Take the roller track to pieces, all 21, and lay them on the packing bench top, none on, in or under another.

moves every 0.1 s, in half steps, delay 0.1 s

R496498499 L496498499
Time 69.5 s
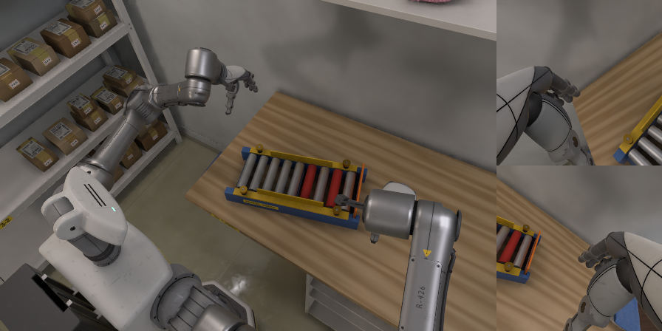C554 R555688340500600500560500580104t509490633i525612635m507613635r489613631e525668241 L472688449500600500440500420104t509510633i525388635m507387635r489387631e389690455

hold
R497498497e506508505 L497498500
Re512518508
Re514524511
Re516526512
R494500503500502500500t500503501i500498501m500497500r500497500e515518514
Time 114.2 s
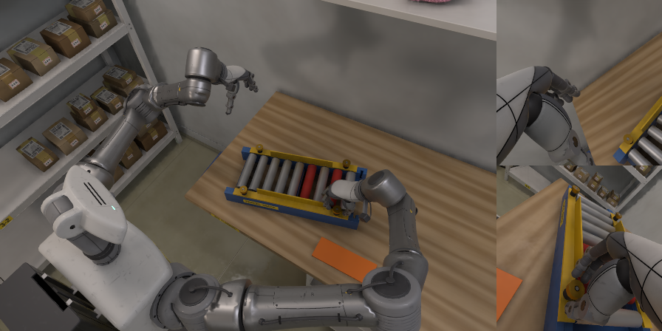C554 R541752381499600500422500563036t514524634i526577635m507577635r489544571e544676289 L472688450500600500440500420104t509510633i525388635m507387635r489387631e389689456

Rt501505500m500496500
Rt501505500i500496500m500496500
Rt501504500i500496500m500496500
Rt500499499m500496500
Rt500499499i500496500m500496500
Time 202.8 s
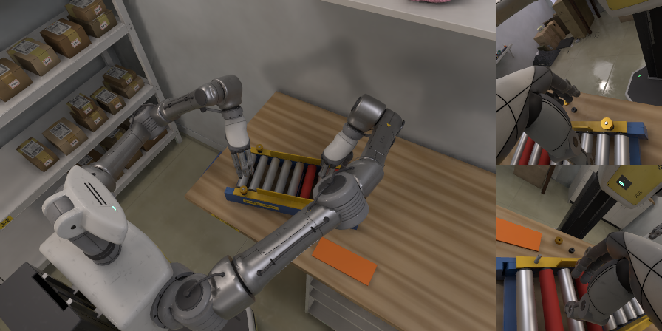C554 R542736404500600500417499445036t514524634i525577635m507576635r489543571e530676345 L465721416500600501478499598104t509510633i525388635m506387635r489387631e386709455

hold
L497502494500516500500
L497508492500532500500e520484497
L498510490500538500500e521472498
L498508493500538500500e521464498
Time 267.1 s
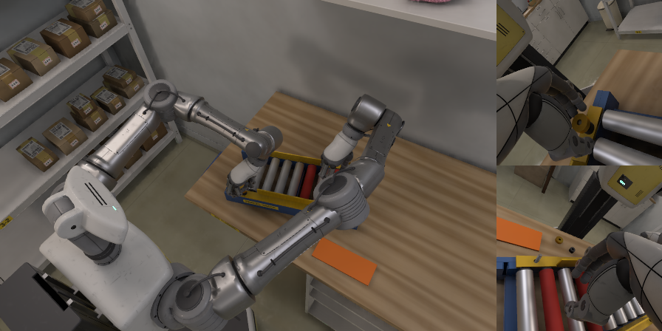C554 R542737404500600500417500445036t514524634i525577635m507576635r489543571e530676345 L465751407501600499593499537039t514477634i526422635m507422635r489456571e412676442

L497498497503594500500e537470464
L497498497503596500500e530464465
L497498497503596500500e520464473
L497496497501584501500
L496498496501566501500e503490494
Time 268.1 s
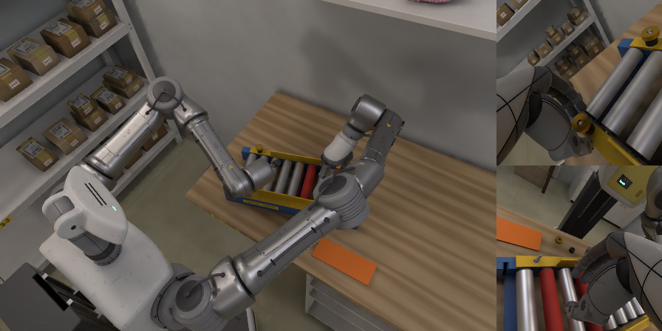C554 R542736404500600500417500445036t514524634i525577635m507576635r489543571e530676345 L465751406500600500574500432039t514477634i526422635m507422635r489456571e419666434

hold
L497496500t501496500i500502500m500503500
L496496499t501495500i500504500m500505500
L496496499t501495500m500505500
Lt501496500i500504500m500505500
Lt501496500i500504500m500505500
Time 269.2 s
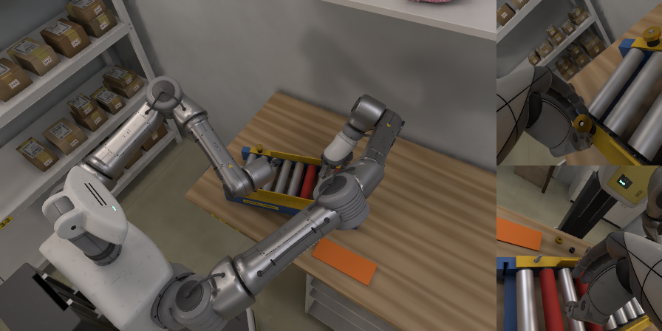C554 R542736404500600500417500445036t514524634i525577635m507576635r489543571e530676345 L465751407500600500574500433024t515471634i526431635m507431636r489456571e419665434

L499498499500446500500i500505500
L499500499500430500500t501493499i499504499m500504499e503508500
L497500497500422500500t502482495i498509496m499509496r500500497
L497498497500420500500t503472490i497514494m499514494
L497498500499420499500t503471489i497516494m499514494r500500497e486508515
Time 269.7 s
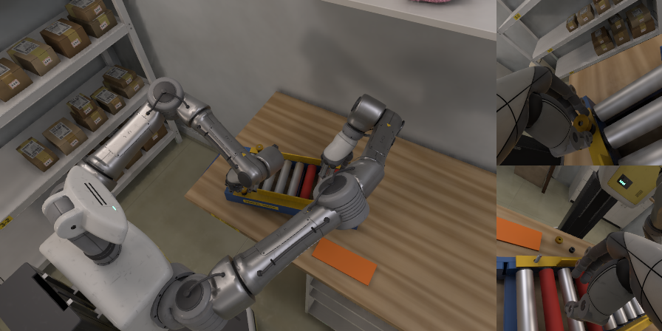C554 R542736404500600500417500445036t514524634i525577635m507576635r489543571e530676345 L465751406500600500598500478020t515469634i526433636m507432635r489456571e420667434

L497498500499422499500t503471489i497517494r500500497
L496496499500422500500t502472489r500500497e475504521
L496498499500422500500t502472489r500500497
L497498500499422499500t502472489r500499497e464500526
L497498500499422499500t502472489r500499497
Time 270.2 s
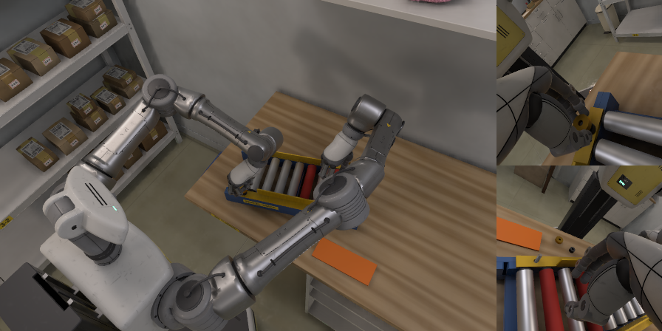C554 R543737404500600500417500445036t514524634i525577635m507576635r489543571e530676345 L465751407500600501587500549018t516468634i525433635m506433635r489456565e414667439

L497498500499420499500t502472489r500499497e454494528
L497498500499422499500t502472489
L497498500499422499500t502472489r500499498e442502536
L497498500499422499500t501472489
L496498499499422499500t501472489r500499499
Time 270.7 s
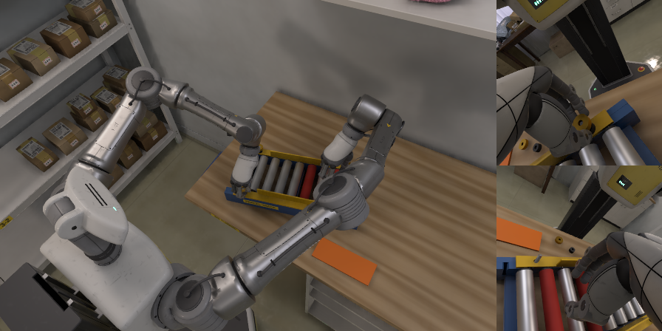C554 R542736404500600500416500445036t514524634i525577635m507576635r489543571e530675345 L465751407499600501526500597018t516468633i526433636m506433635r489454561e397664448

L497498497499422499500t501472489
L499498499500422497500t501472489e452458504
L497498500501420499500t501472489e455454498
L499498499501420499500t501472489
L498498496499422499500t501472489e503406453
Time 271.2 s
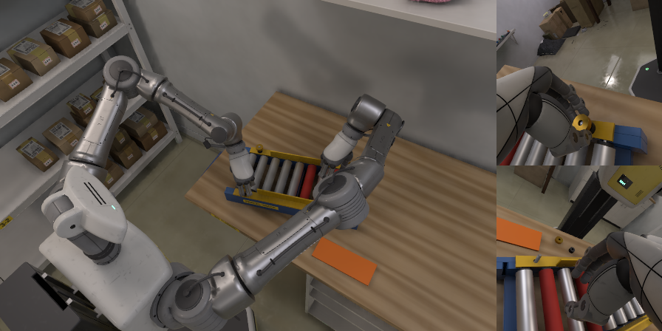C554 R542736404500600500417500445036t514524634i525577635m507576635r489543571e530676345 L465751407499600501461499592018t516468633i526433635m506433635r489454560e386655450

L498496496499424499500t501472489
L498496496501422499500t500471489i498516494
L498494496503422500500t500471489
L499492499503424500500t500470489
L497492500504436501500t500470489i497514495e589448359
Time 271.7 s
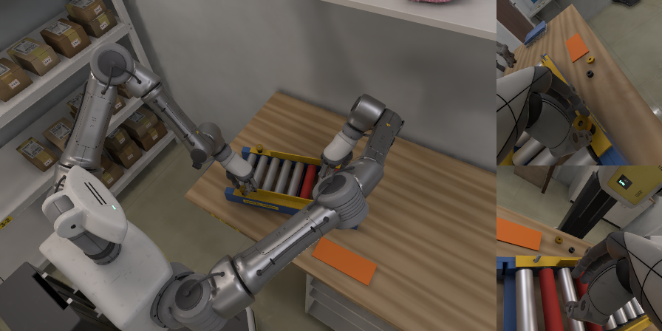C554 R542736405500600500417500445036t514524634i525577635m507576635r489543571e530676345 L465750406500600498410500543018t515468634i526435635m506434635r489454560e398626424

L496492502506454500500t500471489
L497496500504476501500t500471489e539490435
Lt500471489
Lt499474491i497513495m500511496
Lt498480494i497510496m501508497
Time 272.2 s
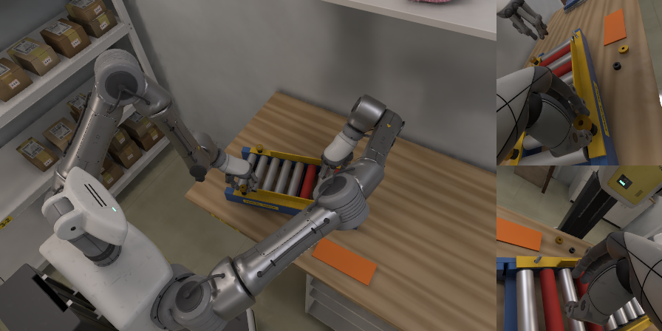C554 R542736404500600500417500445036t514524634i525577635m507576635r489543571e530676345 L465749406500600500400500509018t516468634i526434635m506434635r489454560e411618401

Lt498480493
L497496497t498480493i498511496
L497494497t498480493
L497490500t498480493
L496484502t498480494
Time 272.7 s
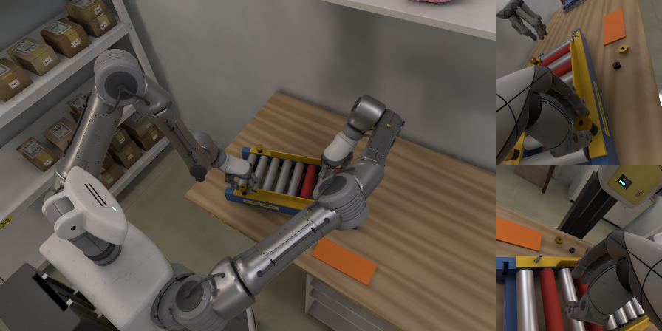C554 R543736404500600500417500445036t514524634i525577635m507576635r489543571e530676345 L465749406499600500400499509019t516468633i526434635m507433635r489454560e411617401

L489478506499502499500t498480494
L481476512499504499500t498480494
L460480528500508500500t498480493
L439486541500514500500t498480493
L428494553500516500500t498480493
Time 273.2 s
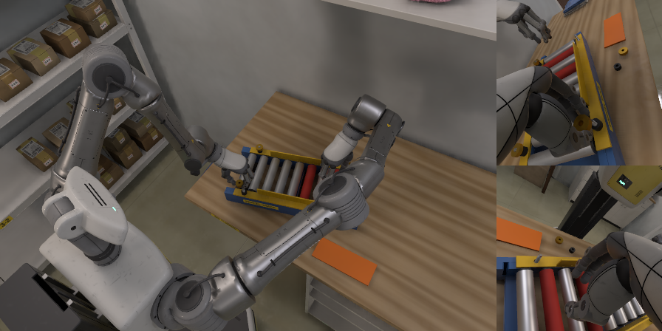C554 R542736404500600500417500445036t514524634i525577635m507576635r489543571e530676345 L461744410500600500401500512019t515468634i526434635m507433635r489454560e403614405

L422500559500518500500t498478493m499510496
L420498559500518500500t498475492i497513496m499511495
L421500555500516500500t499472490i497514495m499512494
L433512547500514500500t499471489i497515495m499513494
L449530534500512500500t499472489
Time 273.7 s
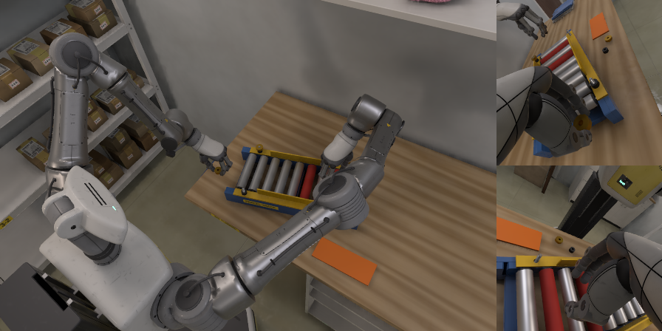C554 R542736404500600500417500445036t514524634i525577635m507576635r489543571e530676345 L441744425500600500404500528018t516468634i526434635m507433635r489454560e373618428

L469552518t499472489m500513494
L489570503t499472489
L498576496t499472489i497516494e564548528
L500574497t498472489
L499558499500500500500t498472489
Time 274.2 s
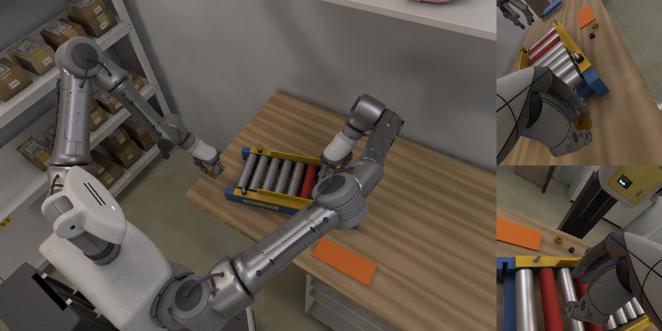C554 R542736404500600500417500445036t514524634i525577635m507576635r489543571e530676345 L434758429500600500406500533018t516467633i527434635m507433635r489454560e372630439

L497540500t498472489
L497524497t498472489
L497516497t497479493i497512496m500510496e509520511
L499510499t497481493i497511496m500509496
L500504500t497481493
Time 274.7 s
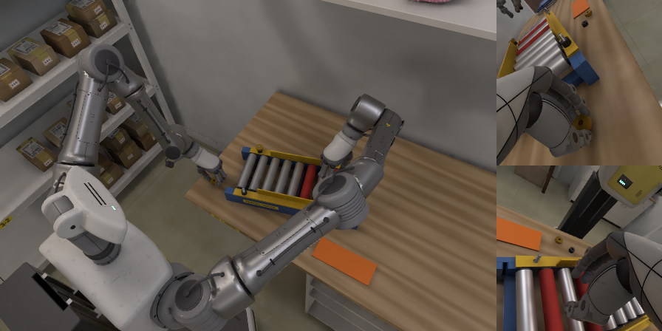C554 R542736404500600500417500445036t514524634i525577635m507576635r489543571e530676345 L434769429500600500406500533018t516468633i527434635m507433635r489454560e380637442

Lt497480493
Lt497480494
Lt497480494
Lt497480494m500508497
Lt497484496i498508498m500506498
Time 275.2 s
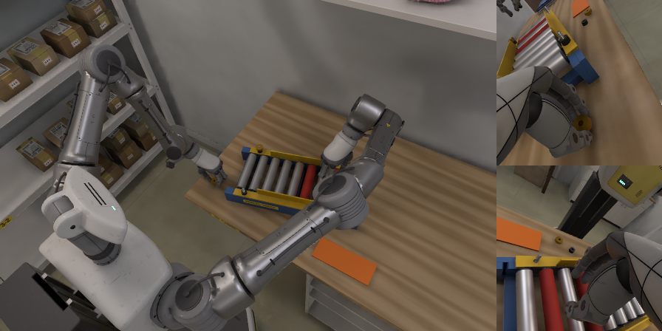C554 R542736404500600500417500445036t514524634i525577635m507576635r489543571e530676345 L434770430500600500406500533019t515469634i526434635m507433635r489454560e380638443

Lt499495498i499502499m500502499
Lt500500499i500499500m500500499
Lt500501500m500500499
Lm500499500
Lt500501500i500499500m500499500
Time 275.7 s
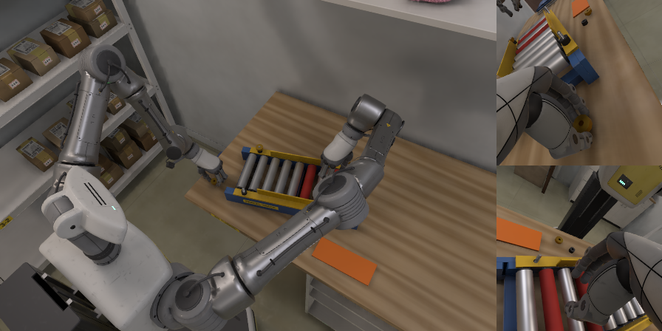C554 R542736404500600500417500445036t514524634i525577635m507576635r489543571e530676345 L434770430500600500406500533023t515471634i526432635m507432634r489454560e381638443

Lt500502500i500497500m500497501
Lt499506500i500491500m500492501r500501503
Lt499506500i500491500m500492500r500502506
Lt499503500i499494500r500503507
Lr500501506
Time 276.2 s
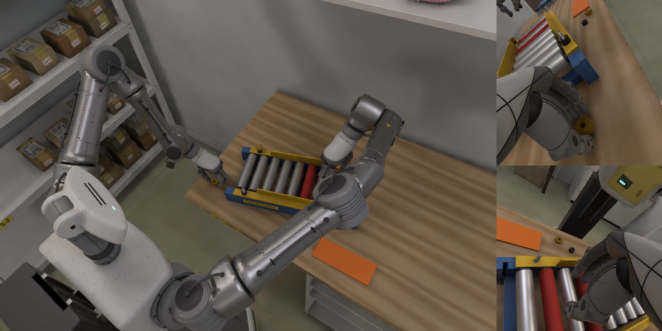C554 R542736404500600500417500445036t514524634i525577635m507576635r489543571e530676345 L434770430500600500406500533037t514477634i526423635m507424635r489456565e380638443

Lt500499500r500500505
Lr500500503
hold
hold
L499492499
L499484499
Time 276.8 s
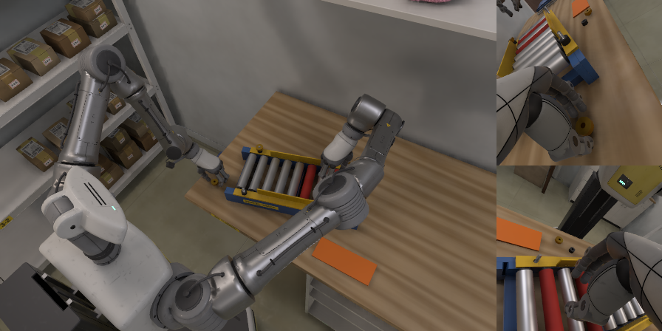C554 R542736404500600500417500445036t514524634i525577635m507576635r489543571e530676345 L434770430500600500406500533037t514476634i525422635m507423635r489457571e380638443

L499470499
L499458499
L500440494
L504428490
L514420485500504500500
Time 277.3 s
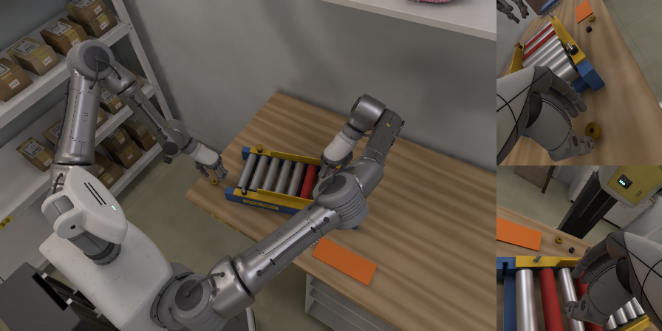C554 R542736404500600500417500445036t514524634i525577635m507576635r489543571e530676345 L434761430500600500406500533037t514476634i525422635m507423635r489457571e374631440

L525424479500510500500
L542444468500518500500
L557470457500528500500
L569488447500534500500
L575492441500536500500e539558537
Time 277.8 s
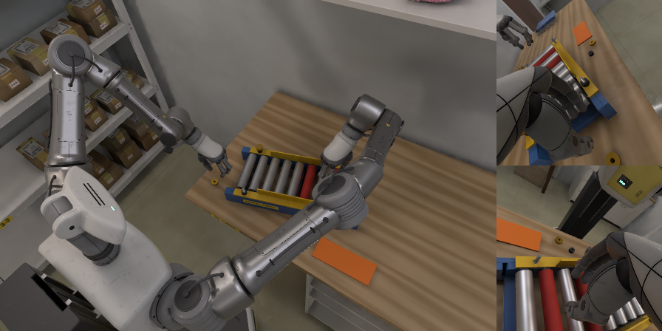C554 R542736404500600500416500445036t514524634i525577635m507576635r489543571e530676345 L445745421500600501412499548037t514476634i525422635m507423635r489457571e369628439

L576494437499536499500e548564537
L570496440499536499500
L557506455499530499500e546566530
L539514471497520497500
L521516484497510497500
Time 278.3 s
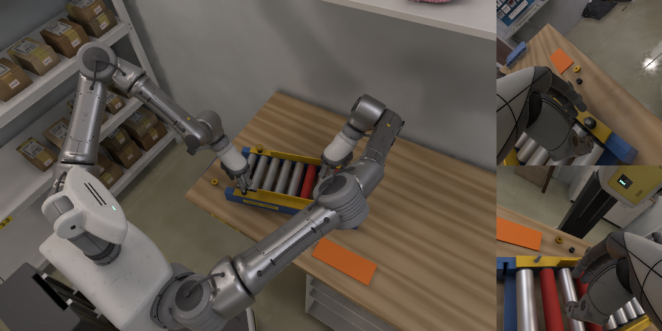C554 R542736404500600500417500445036t514524634i525577635m507576635r489543571e530676345 L462744409499600501429498570037t514476634i525422635m507423635r489457571e379639444

L505512494
L497508497
hold
hold
hold
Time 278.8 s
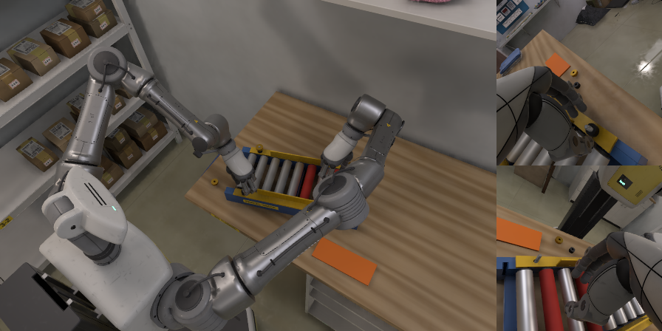C554 R542736404500600500417500445036t514524634i525577635m507576635r489543571e530676345 L465747406500600500432500574037t514476634i525422635m507423635r489457571e383644445

L497502500t500498500i500502500m500502500
L497508500t500493499i500504499m500503499
L497514500t500500501i500501500m500500501
L497520497t500498500i500502500m500501500
L497524497t501487497i499507499m499507498r500500498
L496524499t500501500i500499500m500501500r500500501
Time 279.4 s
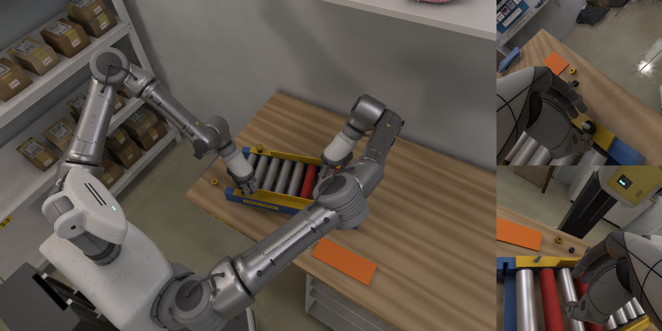C554 R542736404500600500417500445036t514524634i525577635m507576635r489543571e530676345 L464751407500600500432500573031t515472634i525426635m507425635r489457571e385646446

L497518500t499505501i500497500m500498501r500500501
L499512499i501496501
hold
hold
hold
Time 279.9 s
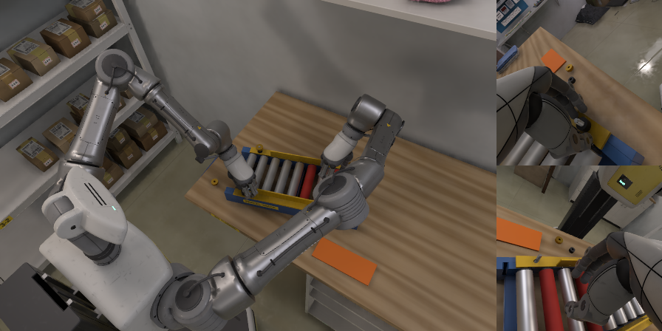C554 R542736404500600500417500445036t514524634i525577635m507576635r489543571e530676345 L464755407500600500432500573031t515472634i526424636m507425635r489457571e386647446

Lt499503501
Lt500501501i500503500m500502500
Lt500497501i500506500m500505500
Lt501496500i500506500m500505500
Lt501495500i500506500m500505500
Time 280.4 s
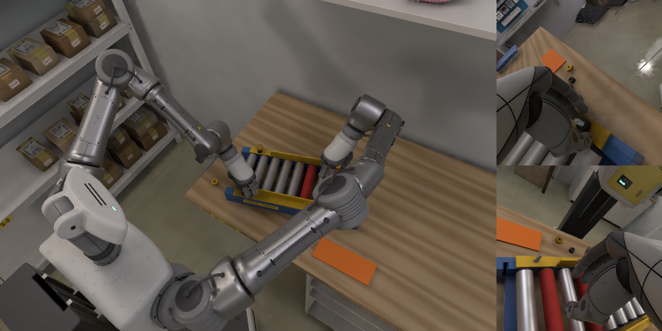C554 R542736404500600500417500445036t514524634i525577635m507576635r489543571e530676345 L464754407500600500432500573027t515471634i526428636m507427635r489457571e386647446

Lt501495500i500506500m500505500
Lt501495500i500506500m500505500
Lt501494500i500507500m500505500
Lt501493500i500507500m500505500
Lt501496499i499503499m500501499
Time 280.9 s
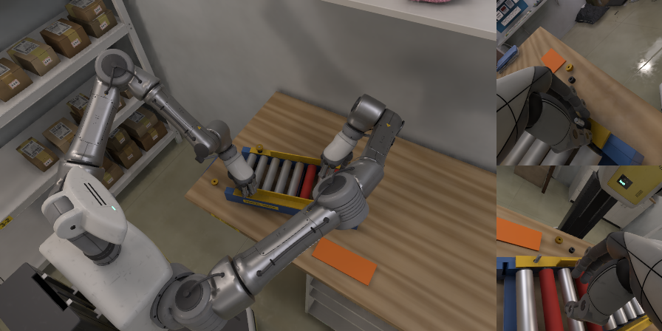C554 R542736404500600500417500445036t514524634i525577635m507576635r489543571e530676345 L464754407500600500432500573015t516466635i526436636m507435636r489457571e386647446

Lt501490497i498504498m500503498r500500499
Lt502485495i498506497m500505497r500500497
Lt502483495i498508497m499507497
L496500499t501485495r500500497
L496496499t501485495r500500497
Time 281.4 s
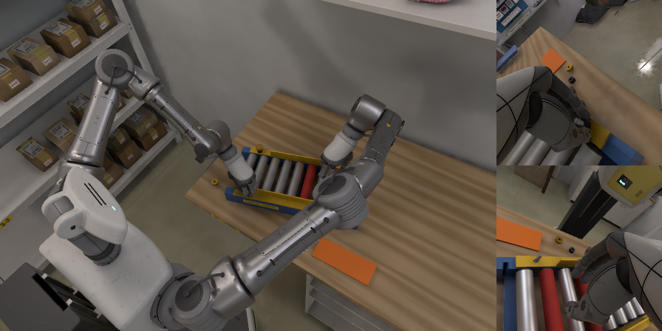C554 R542736404500600500417500445036t514524634i525577635m507576635r489543571e530676345 L464754407500600500432500573012t516464635i526438636m507435635r489456569e386647446

L497490497t501488496i499507497m500506497r500500497e499500501
L499482499t500491497i499506498m500505498r500500497
L499480499t500490497r500499497
L499480499t500489497r500499497
L497480497t500490497m500504498r500499497
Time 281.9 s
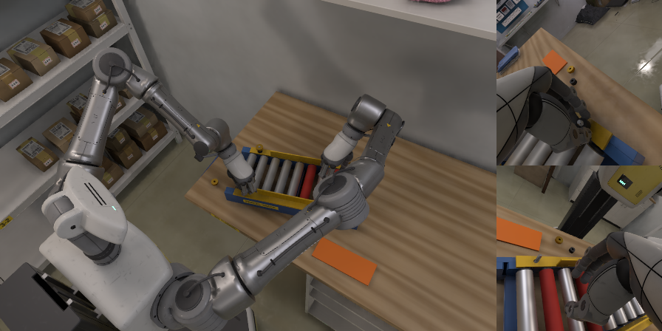C554 R542736404500600500417500445036t514524634i525577635m507576635r489543571e530676345 L464752407500600500432500574012t516465634i526438636m506436635r489456564e385645445

L497480497t500490497r500499498
L497478497t500490497
L494476500t500490497r500498499
L489472512500498500500t500490497
L481472526500494500500t500490497
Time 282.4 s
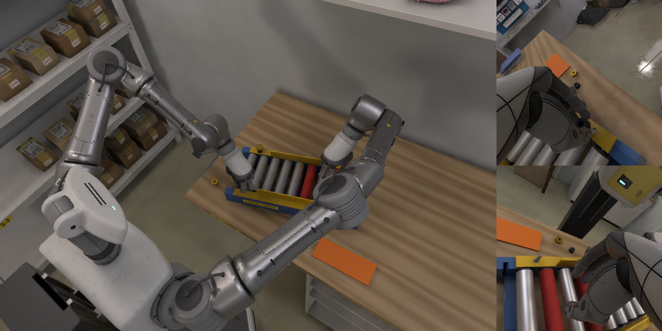C554 R542736404500600500417500445036t514524634i525577635m507576635r489543571e530676345 L464746407500600500432500573012t516465634i526438636m506436635r489454560e380643446

L465480546500490500500t500490497e447500513
L449488565500486500500t499490497
L441494577500484500500t499490497
L440500581499482501500t499490497e421520516
L441498582500482503500t499488497
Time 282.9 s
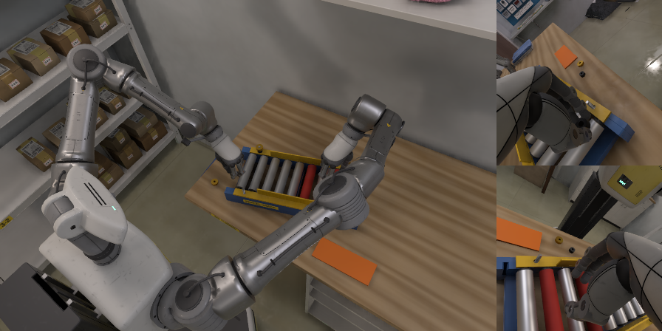C554 R542736404500600500417500445036t514524634i525577635m507576635r489543571e530676345 L455742420500600500425500566012t516465634i526438636m506436635r489453560e365643449

L446498578501484501500t499487496i498507497m500506498
L452510568501486501500t499486496i498508497
L462528555501488501500t499486496e472522509
L477552533501492501500t499487496i499507498
L490570513t499490497i499505498m500504498
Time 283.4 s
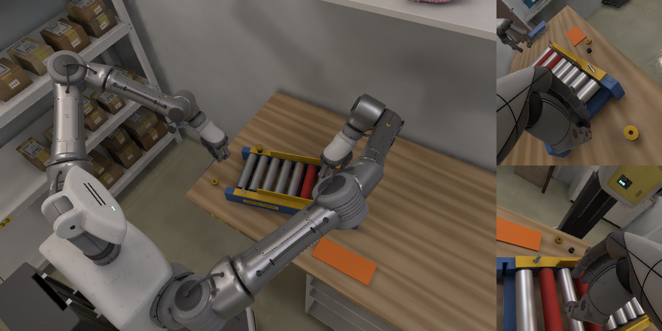C554 R542736404500600500416500445036t514524634i525577635m507576635r489543571e530676345 L441745440500600500417500555011t516464634i526438635m506436635r489453560e348648451

L496580502500498500500t499489497i499506498m500505498e534536519
L499578499t499487496
L500562497t499486496i498507498m500506498
L500544497t499486496
L500528497t499486495
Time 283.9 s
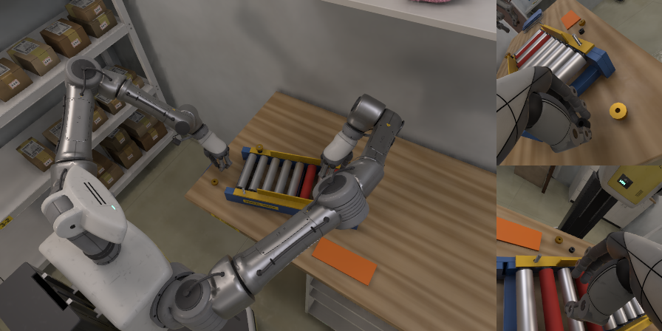C554 R542736405500600500417500445036t514524634i525577635m507576635r489543571e530675345 L440764442499600499416500554011t516464634i526438636m506436635r489453560e355656455

L500518497t498491497i499506498m500505498
L500510497t498491497
L499504499t498491498
Lt498491497
Lt498490497
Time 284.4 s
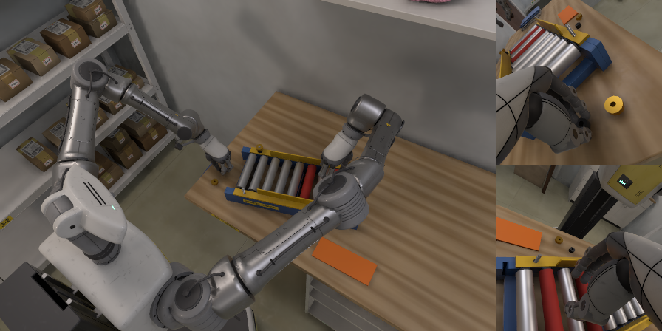C554 R542736404500600500417500445036t514524634i525577635m507576635r489543571e530675345 L441769442500600499415500553012t516464634i526438636m506436635r489453560e357659456

Lt498490497i499505498
Lt497490497
Lt497490497
Lt497490497
Lt497490497
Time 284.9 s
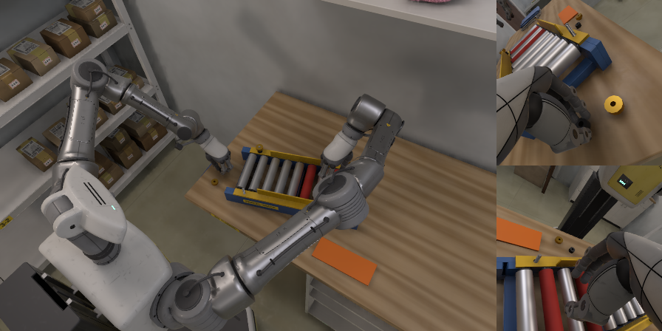C554 R542736404500600500417500445036t514524634i525577635m507576635r489543571e530676345 L441769442500600500416500553011t516465634i526438635m506436635r489453560e357659456

L500498497t497490497
Lt497490497
Lt497490497
Lt497490497
Lt497490497
L498500496t498495499i499502499m500502499
Lt500499500i500501500m500501500
Lt500501500i500499500m500499500
hold
L499498499t500501500i500499500m500499500
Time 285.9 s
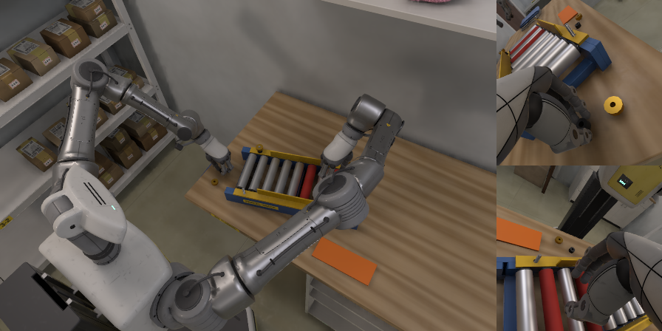C554 R542736404500600500417500445036t514524634i525577635m507576635r489543571e530675345 L441769441500600500416500554014t516466635i526437636m506435636r489453560e357659456

Li500499500m500498500
Lt499504500i500494500m500495500
Lt499507500i500489500m500492500r500502505
Lt498510500i499488500m500490500
Lt499507500i499491500r500501506
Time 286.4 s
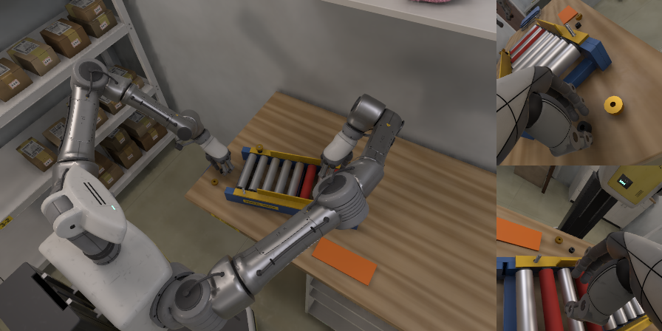C554 R542736404500600500417500445036t514524634i525577635m507576635r489543571e530675345 L441769442500600500415500553028t515472635i526428636m506427635r489455563e357659456

Lt500503500r500501506
hold
Lr500501503
hold
hold
Lr500500501
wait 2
L499492499
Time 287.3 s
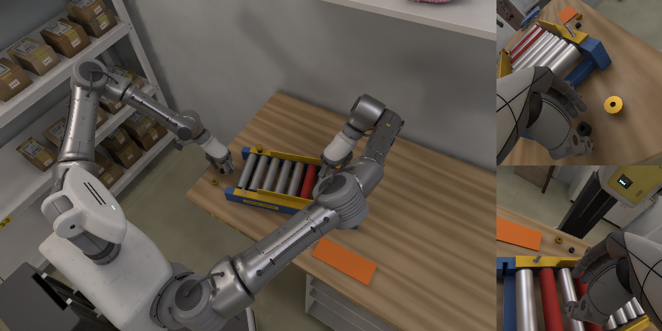C554 R542736404500600500417500445036t514524634i525577635m507576635r489543571e530675345 L441769442500600500415500553039t514477635i525422636m506422635r489456571e357659456

L499484499
L499470499
L500456497500504500500e487488493
L503440497500512500500
L505430494500520500500
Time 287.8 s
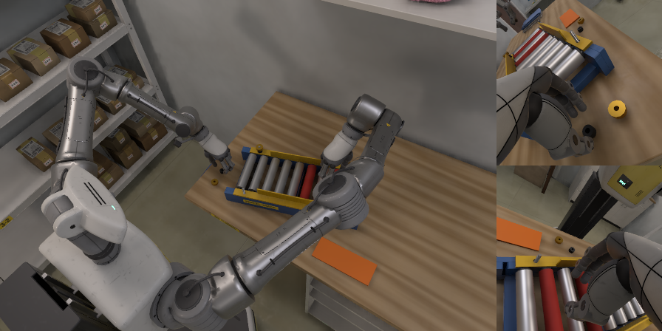C554 R542736404500600500417500445036t514524634i525577635m507576635r489543571e530676345 L441762442500600500417500555039t514477635i525422636m506422635r489456572e353656455

L508418494500526500500
L508416491500534500500e496502502
L508432491500536500500
L511452491499538501500
L513476493499538501500
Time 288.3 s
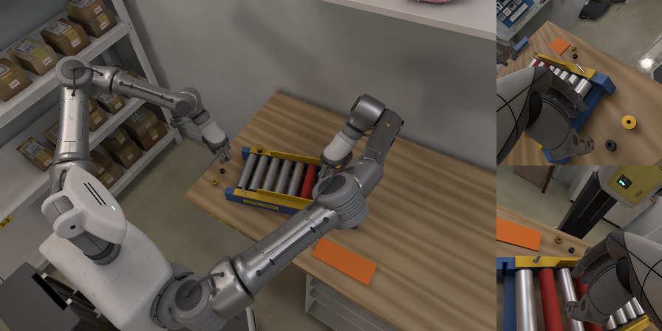C554 R542736404500600500417500445036t514524634i525577635m507576635r489543571e530676345 L443744440501600501432500574039t514477635i525422636m506422635r489456572e350655454

L514490494499538501500
L513496495499538501500e547522509
L511496494500536500500
L513494493500536500500
L513496493500538500500
